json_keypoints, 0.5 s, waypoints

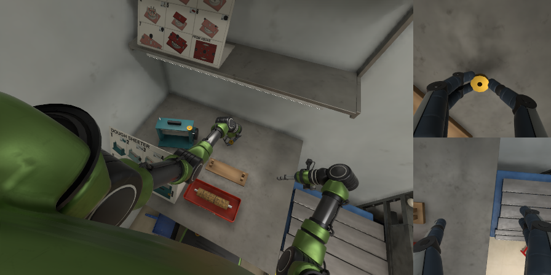R 518 -240 1003, 17 0 -98, 17 -98 3, 126, tips 0 -75 146, 12 74 147, -12 74 147. L 663 131 899, 0 0 -100, 78 -63 0, 21, tips 0 17 145, 12 -21 146, -12 -21 146. Base. Head 26 57. Camera 99 30 1808, 48 24 -84, 44 -90 0
{"right": {"points": [496.8, -239.9, 1121.1, 505.2, -167.8, 1000.9, 530.2, -311.7, 1005.1], "thumb": [0.0, -74.9, 145.6], "index": [11.5, 73.6, 146.7], "middle": [-11.5, 73.6, 146.7]}, "left": {"points": [662.9, 131.6, 1018.8, 679.2, 118.4, 898.8, 647.3, 144.2, 898.7], "thumb": [0.0, 17.3, 144.7], "index": [11.5, -20.6, 146.5], "middle": [-11.5, -21.1, 146.3]}, "base": [0.0, 0.0, 0.000], "head": [0.451, 0.999]}

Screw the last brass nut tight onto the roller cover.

{"right": {"points": [496.3, -239.7, 1121.4, 504.8, -167.7, 1001.0, 529.8, -311.6, 1005.4]}, "left": {"points": [619.7, 209.1, 1176.0, 632.7, 204.9, 1056.0, 607.6, 212.9, 1055.9], "thumb": [0.0, 1.6, 138.9], "index": [11.5, -6.4, 141.8], "middle": [-11.5, -8.4, 141.9]}, "base": [0.1, 0.0, 0.000], "head": [0.448, 0.999]}
